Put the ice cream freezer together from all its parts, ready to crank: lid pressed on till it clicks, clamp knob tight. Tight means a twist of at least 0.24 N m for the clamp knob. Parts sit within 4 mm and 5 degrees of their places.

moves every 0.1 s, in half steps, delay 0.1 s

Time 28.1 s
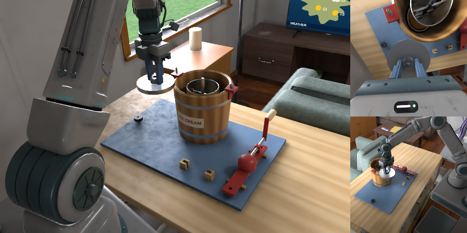C534 R483613473501600500570500428033e477513396

R590456526
R594460529502500501500
R594462529
R590480526
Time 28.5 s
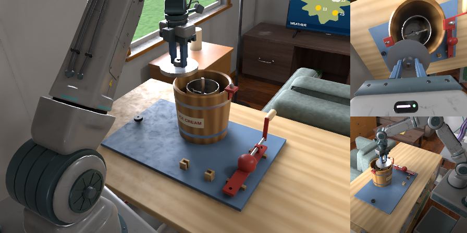C534 R502604479501600501570500428033e484516396

R583502524
R563534520
R538556513
R515556506
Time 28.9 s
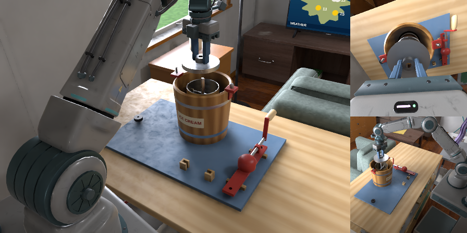C534 R519609483501600501570500428033e492527402

R502540501
R499520498
hold
hold
